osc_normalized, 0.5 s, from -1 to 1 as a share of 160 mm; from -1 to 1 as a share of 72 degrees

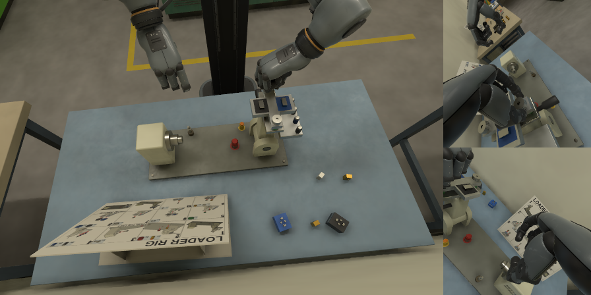R 500 -171 318, 0 0 -100, 97 26 0, 17, tips 17 23 107, 26 69 109, 6 44 75, -13 40 66. L 512 65 278, 1 0 -100, -6 100 0, 9, tips 16 -28 123, 25 -63 125, 6 -45 64, -13 -42 57. Base. Camera 882 -75 752, -40 -1 -92, 10 99 -5

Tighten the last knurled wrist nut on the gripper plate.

[0.000, 0.000, 0.000, 0.000, 0.000, 0.000, 0.66, 0.000, 0.000, 0.000, 0.000, 0.000, 0.000, 0.000, 0.000, 0.000, 0.000, 0.000, 0.000, -0.018, -0.012, 0.004, 0.002, 0.000, -0.631, 1.00, 0.000, 0.000, 0.000, 0.000, 0.000, 0.000, 0.000, 0.000, 0.000, 0.000, 0.000, 0.000, 0.000, 0.000, 0.000]
